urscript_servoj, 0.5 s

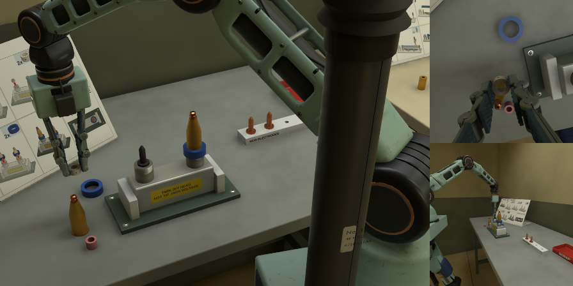R joints -40 48 5 70 -4 63 33, 472 420 132, -1 -1 -100, 22 -97 0, 23. Torso joints 405. Base. Camera -476 335 775, 82 -17 -55, -21 -98 -2
servoj([-0.7060, 0.8347, 0.0895, 1.2278, -0.0689, 1.0975, 0.5746])
rq_move(213)
set_torso([0.405])
set_base([0.000, 0.000, 0.0000])

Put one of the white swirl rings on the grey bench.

servoj([-0.7286, 0.9874, 0.0821, 1.2057, -0.0754, 0.9568, 0.5938])
rq_move(230)
set_base([0.000, 0.000, 0.0001])
